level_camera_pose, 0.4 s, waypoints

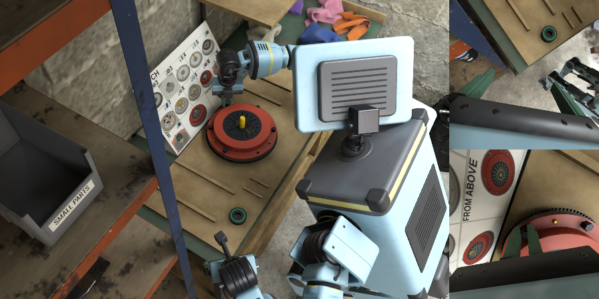R 9 1166 1023, 0 100 0, 100 0 6, 14. L 11 1083 381, -9 88 47, 98 0 19, 110. Base. Camera 1237, 0 82 57, 100 0 0
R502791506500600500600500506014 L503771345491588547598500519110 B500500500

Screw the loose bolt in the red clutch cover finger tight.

R502791506500600500600500496029
